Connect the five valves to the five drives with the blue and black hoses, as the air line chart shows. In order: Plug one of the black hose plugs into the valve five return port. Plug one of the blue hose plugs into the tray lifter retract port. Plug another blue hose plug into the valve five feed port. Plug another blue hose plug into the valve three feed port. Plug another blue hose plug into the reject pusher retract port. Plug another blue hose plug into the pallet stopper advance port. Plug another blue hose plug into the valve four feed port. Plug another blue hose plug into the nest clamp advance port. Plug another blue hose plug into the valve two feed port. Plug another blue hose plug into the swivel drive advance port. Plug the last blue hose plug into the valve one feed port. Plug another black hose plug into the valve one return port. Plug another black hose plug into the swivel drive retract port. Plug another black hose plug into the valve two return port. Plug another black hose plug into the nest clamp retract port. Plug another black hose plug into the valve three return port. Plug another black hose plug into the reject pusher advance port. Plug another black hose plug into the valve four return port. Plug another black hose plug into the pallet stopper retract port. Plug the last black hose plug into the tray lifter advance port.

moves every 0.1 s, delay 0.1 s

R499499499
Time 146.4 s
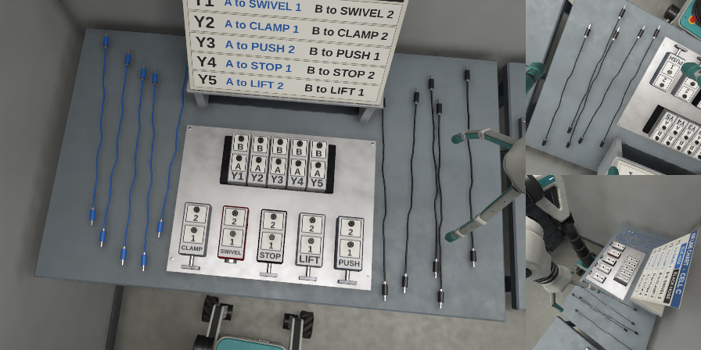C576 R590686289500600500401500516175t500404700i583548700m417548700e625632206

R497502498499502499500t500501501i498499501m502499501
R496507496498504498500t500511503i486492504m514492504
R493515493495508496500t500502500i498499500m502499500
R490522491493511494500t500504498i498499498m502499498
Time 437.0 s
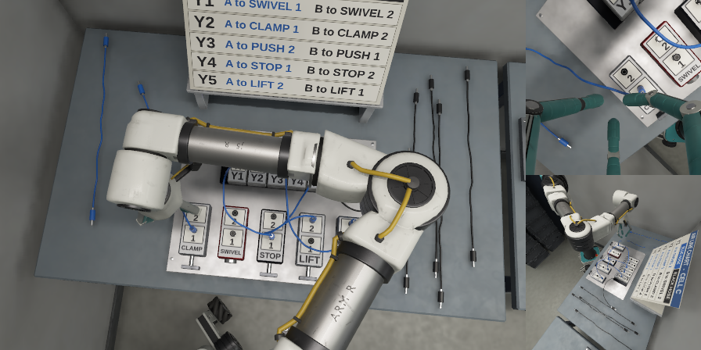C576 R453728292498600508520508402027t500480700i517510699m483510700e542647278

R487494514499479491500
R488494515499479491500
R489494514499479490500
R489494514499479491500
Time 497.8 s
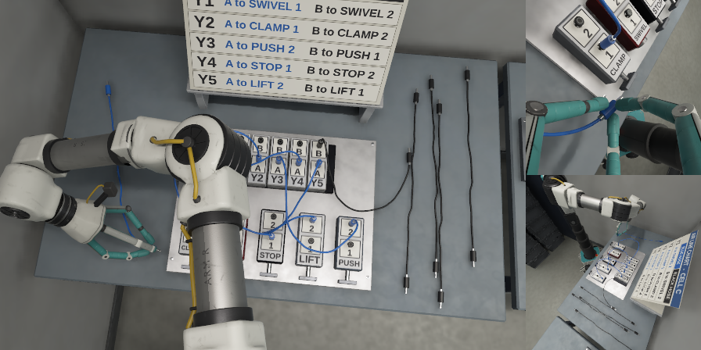C576 R438748272557579478505470405010t500487698i508505698m489506699e479656294

R508500492500480497500t500503499i499499500m504496499
R508501491500480497500
R508501491499480497500
R508501491500480497500e486491498
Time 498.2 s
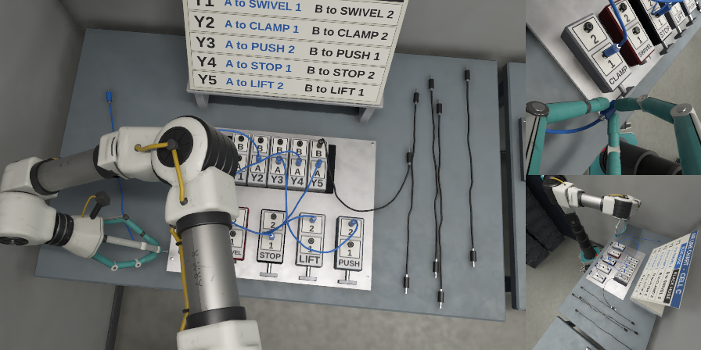C576 R441748270564576492525469408009t500488699i507504698m489507700e474656293

R508500492500480497500e483485498
R509500491500480497500
R509502492500481496500
R510503492499481496500
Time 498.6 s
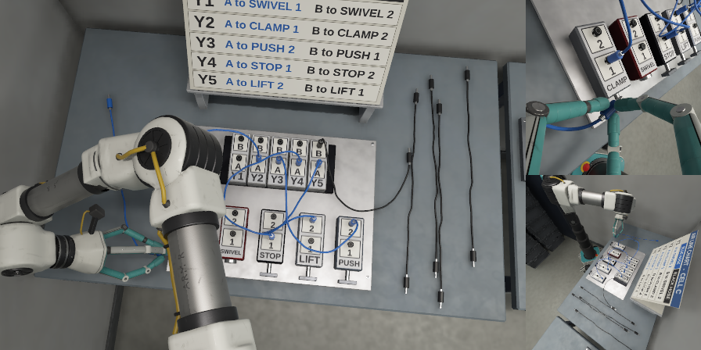C576 R445749269567574507545468417009t500488699i507504698m489507700e469652293

R511505494500481495500
R512507495501481495500
R511509497502483495500
R510509498502485495500
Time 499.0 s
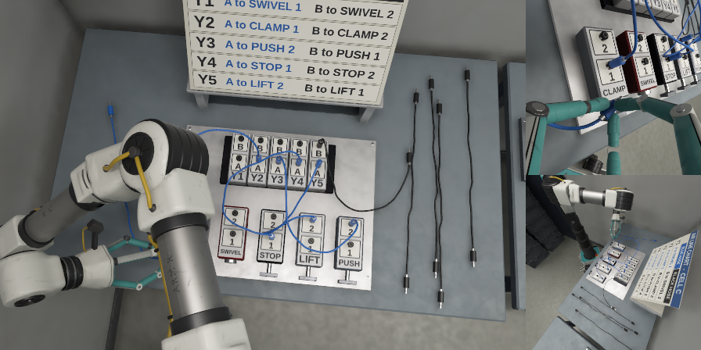C576 R448750268567570522561464429009t500488699i507504698m489507700e464653292

R508508498502488496500
R507506498501491497500
R504503498501495498500
hold
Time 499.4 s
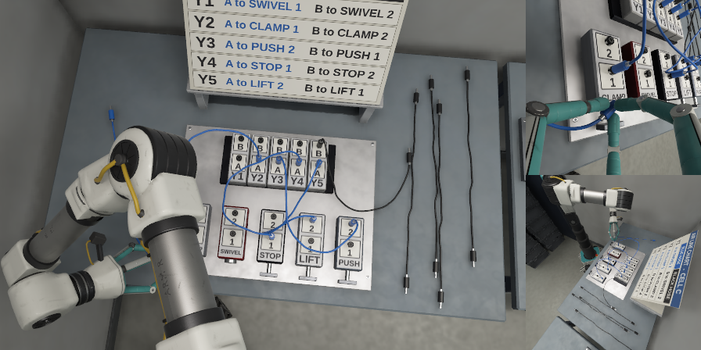C576 R451753269566567534569463438009t500488699i507504698m489507700e460655290

hold
hold
hold
Rt500503499m505497498
R500499499
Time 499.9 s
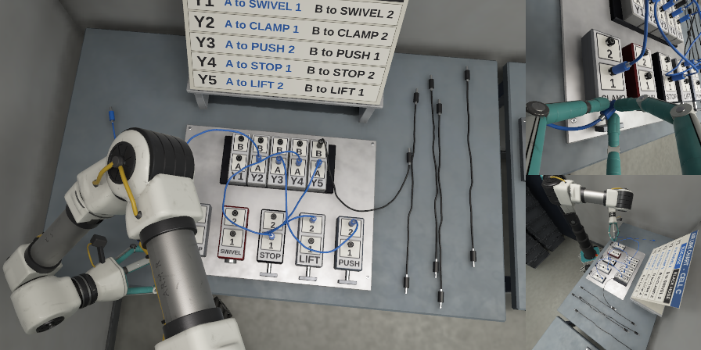C576 R452754269566566536570462439009t500488699i507504698m489507700e459655290

hold
hold
R499499499
R500501500
R501504502
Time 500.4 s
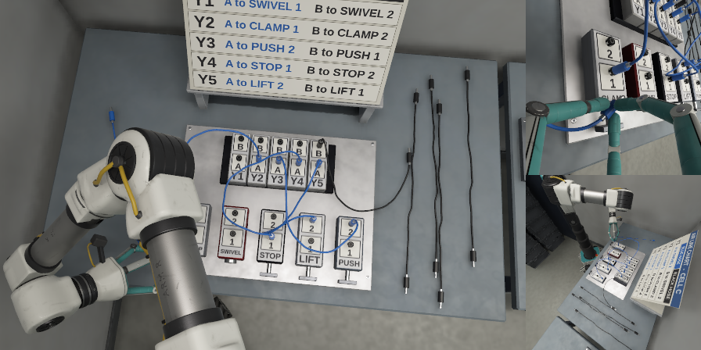C576 R452754269566566536570462439008t500488699i507504698m490507700e460655290

R501507502
R500508501
R499507500
R500505499
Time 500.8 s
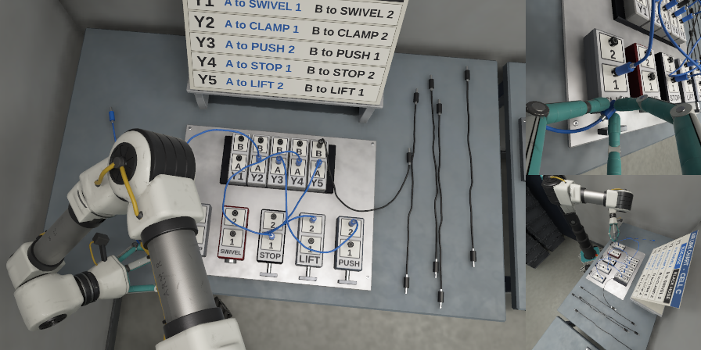C576 R452756270566566536570462439008t500488699i507504698m490507699e460656290

R500504499t500501500i499500500m502497499
R500505499t500499500i499500500m499499500
R500506500i500499500m498500500
Rt500498500i500499499m497500500
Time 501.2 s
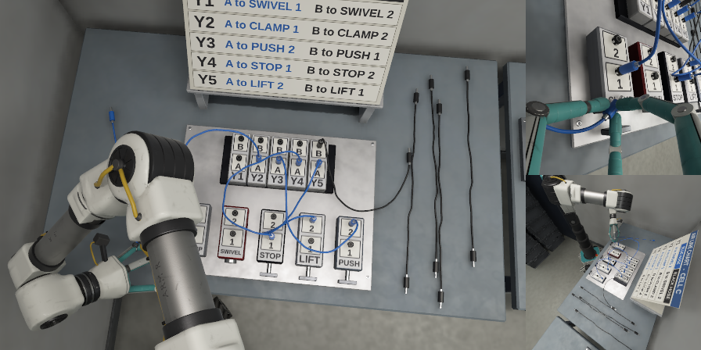C576 R452757270567566536570462439010t500488699i509506698m491508699e459657290

Rt500497500i499499499m497500500
Ri498498499
hold
Rt500501500i496496499
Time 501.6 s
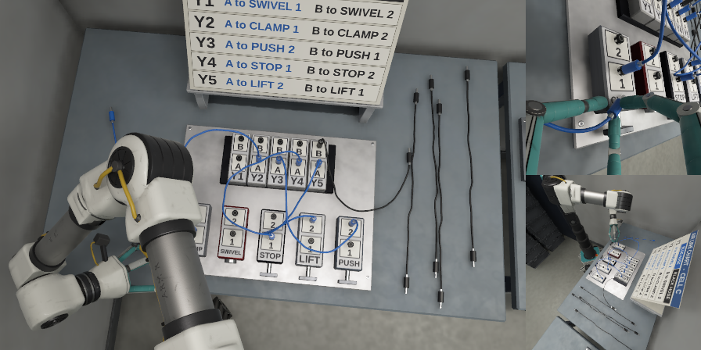C576 R452758270567565536570462439017t500485698i513508698m487509699e459658289

Rt500501500
Ri495495499
R501501499500499500500
R502501498500496500500i494495499
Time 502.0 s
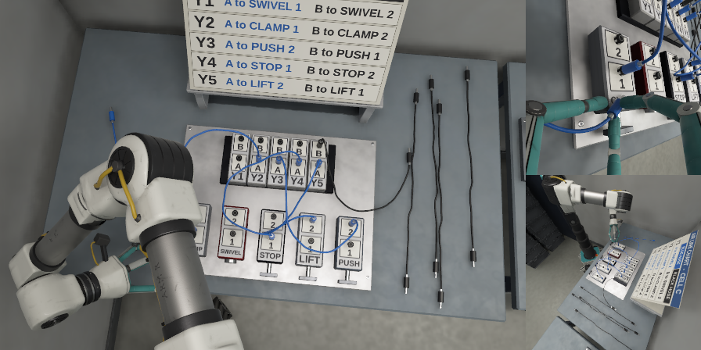C576 R452758270567565536570462439017t500485698i513508698m487509699e459658289

R502502498500493500500t500500501i501499501m502498500
R502501498500493501500t500502501i503501501m503497500e496497500
Rt500499500i501500501m501499499
Rt500503499i492495498m505497498
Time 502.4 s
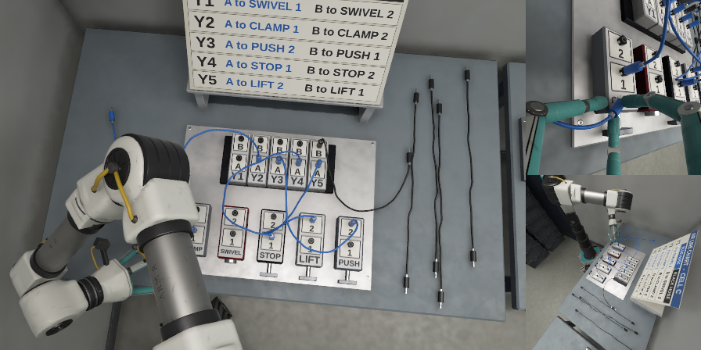C576 R452759270564565540574462444017t500486699i516509699m489507699e458658289

Rt500504498i488493497m507496497
hold
Rt500504499i492496498
R501499499
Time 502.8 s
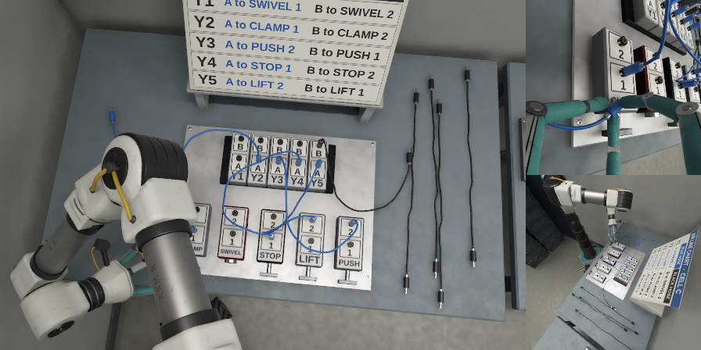C576 R452758270564566541574462445013t500487698i513507698m490505698e457657289

R501497499
R501493499
R501491499m507498498
R501492498
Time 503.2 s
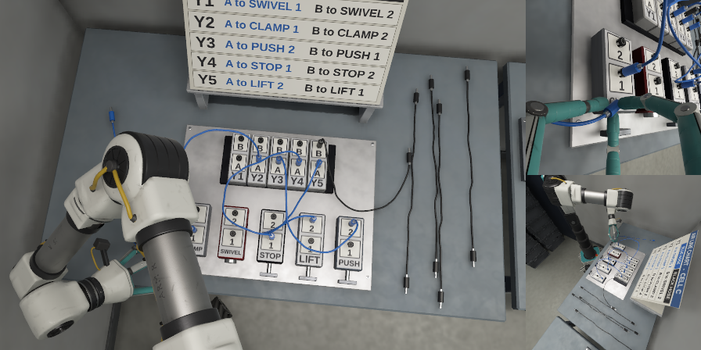C576 R452757270563566541574463445010t500487698i510506698m491505698e458656289

Rt500504498i495498498m508497497
Rt500505498i493497497m508496497
R499498499t500506498i491496497m510495496
Rt500506498i490495496m511495496
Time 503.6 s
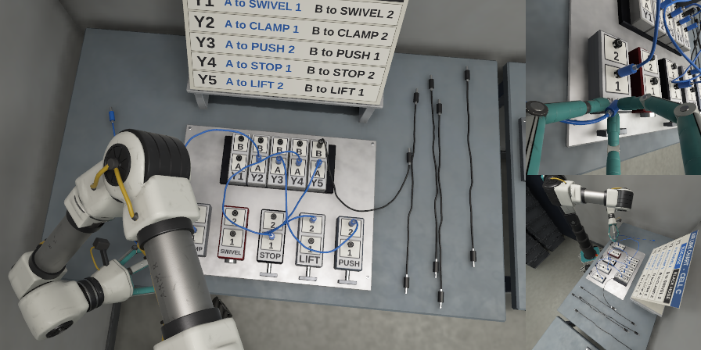C576 R452756270563566541574463445009t500488698i510506698m492505698e458655290

hold
Ri490495496
hold
R502496499498500502500
R505493500496500505500
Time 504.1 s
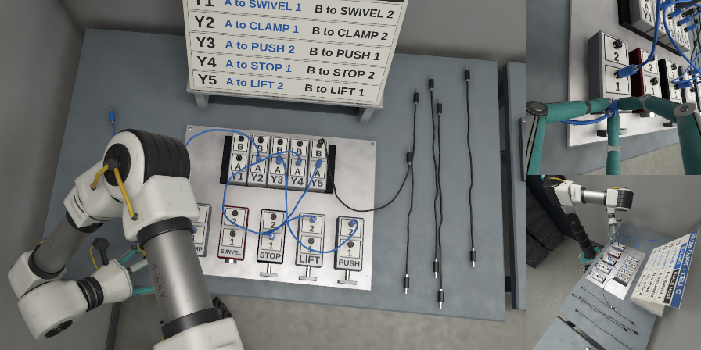C576 R452756270563566541574462445008t500489698i510506698m492505698e458655290

R509488502494500509500
R512485503492501512500
R513482503491501514500i489495496
R514482503490501515500t500507498i488495495m512495495
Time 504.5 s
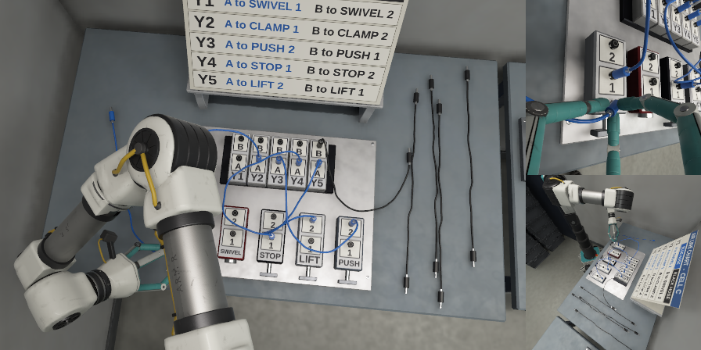C576 R455753271556575535578466447008t500489698i510506698m492505698e468650293

R515483504489500515500t500506498i489495496m511495496
R516485504489500515500
R519487504490500515500
R521490504490501515500
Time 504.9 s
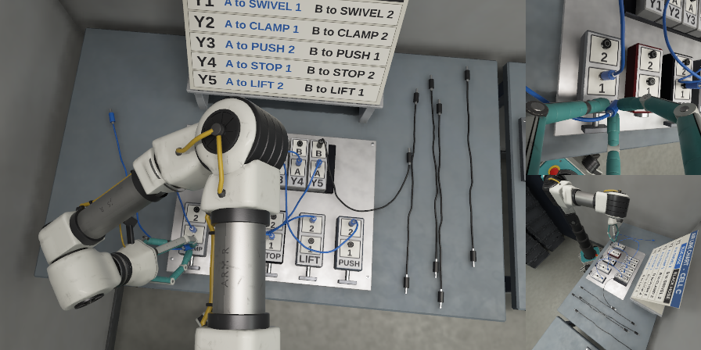C576 R459749272541588524583474451008t500489698i509506698m492505698e492643295

R523492503490501515500
R523493503490500515500
R524494503490500515500
R524495503490500515500t500508498i489493496m511494496
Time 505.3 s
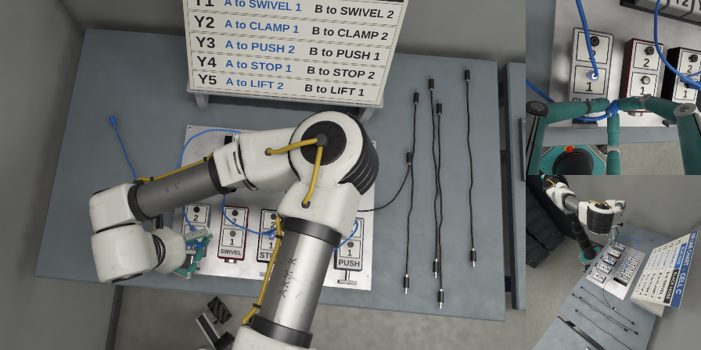C576 R466747273525596513587484453008t500489698i509506698m492505698e521641289

R524496503490500515500
R524496503490500516500
R525496505490501516500
R525497507490501515500
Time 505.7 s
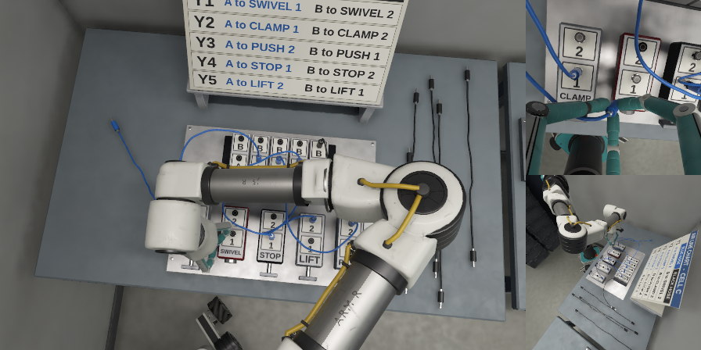C576 R473746274507600500589494454008t500489698i509506698m492504698e549646273

R523500512491500514500
R521502516492500512500
R516503517494500510500
R511503514496500507500
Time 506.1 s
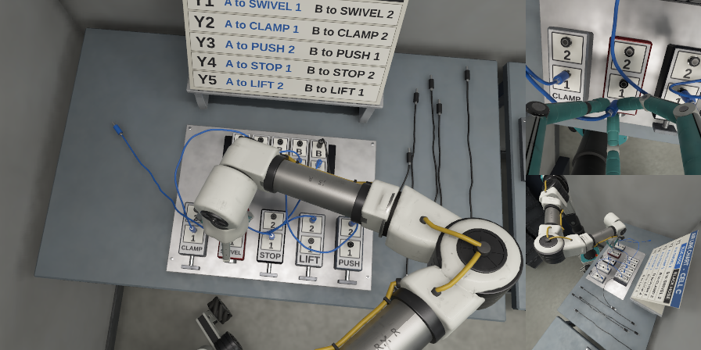C576 R480746277491599489589503454008t500489698i509506698m492504698e566651256

R506502508498500504500
hold
hold
R500499499
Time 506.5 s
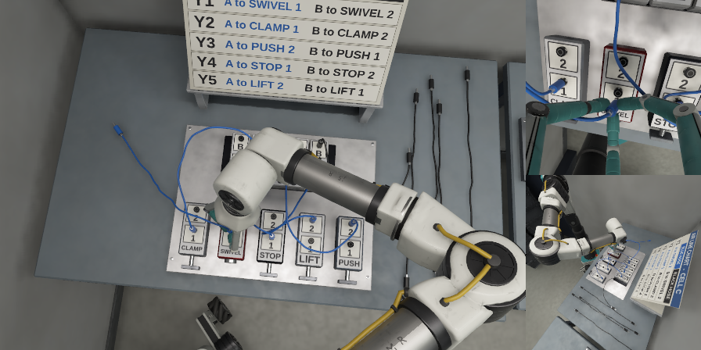C576 R482747280486598486588506454008t500489698i509506698m492504698e568652252

hold
hold
hold
R501501498503500504500
R502503498505500507500
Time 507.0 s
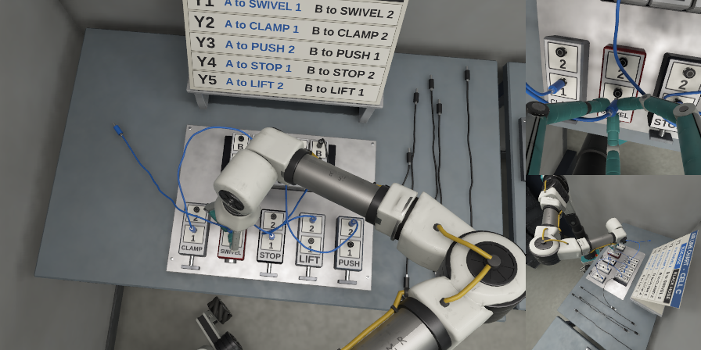C576 R482747280486598487588506454008t500489698i509506698m492504698e568652252

R504505497507500510500
R504506497508500510500
R502505497506500508500
R501502498
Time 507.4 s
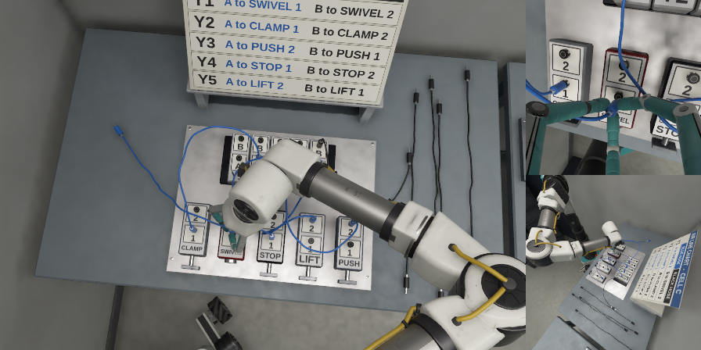C576 R482749281477597493587518455008t500489698i509506698m492504698e573654243

hold
hold
hold
R499500498
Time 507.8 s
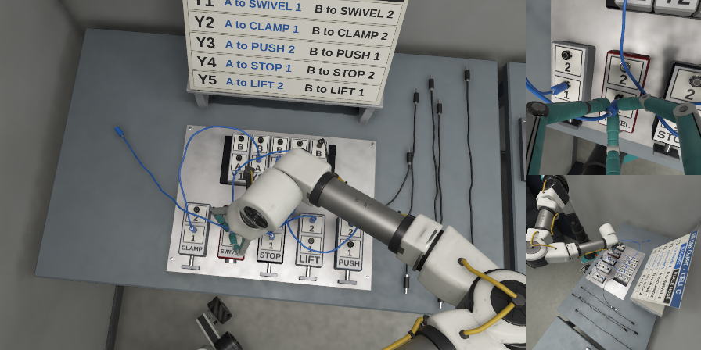C576 R482749281473596496587522455008t500489698i509506698m492504698e575655240

R499502498
R499502498
R499502498
R499502498
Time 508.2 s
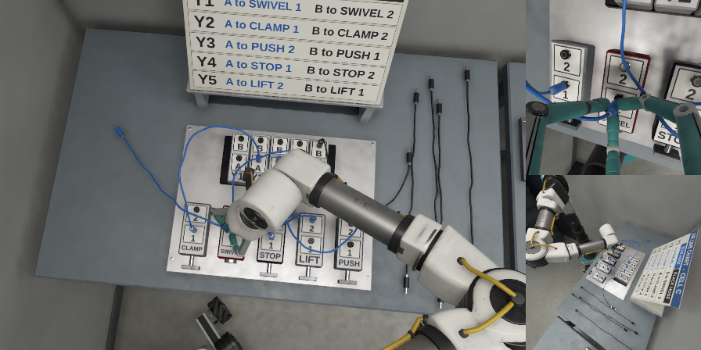C576 R482750280473596496587522455008t500489698i509506698m492504698e575655240

R499502498
hold
R499501499
hold
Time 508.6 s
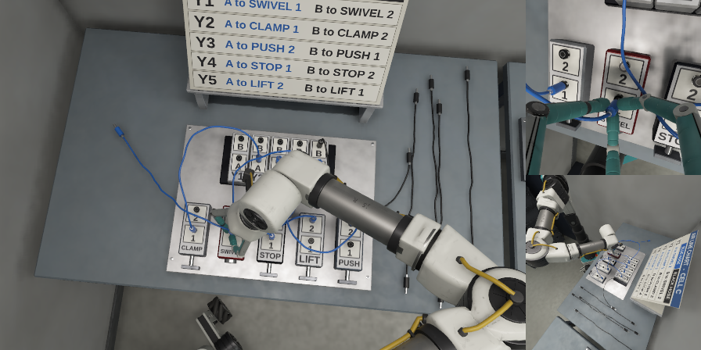C576 R482751280473596496587522455008t500489698i509506698m492504698e575655240

R500500499
R501499499
hold
R501500499
